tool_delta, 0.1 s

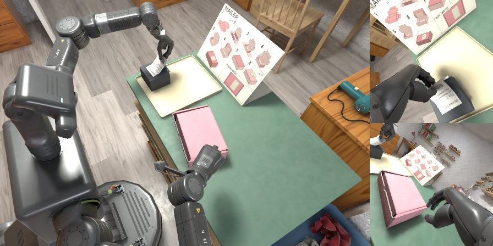R 79 714 323, 20 93 32, 49 -38 79, 17, tips 15 31 125, 24 63 125, 7 62 125, -10 40 66, -21 39 60. L -108 738 864, -29 94 -18, -81 -34 -48, 0, tips 15 -40 124, 23 -52 125, 6 -51 125, -10 -42 57, -22 -41 51. Base. Camera 876, 0 84 55, 100 0 0

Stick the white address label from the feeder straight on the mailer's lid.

R500500500500500500499t500500500i499500501m500500500r500500500l501500500 L500531474500500500500t500491497i500503499m499505497r500500500l500499499 B500500500
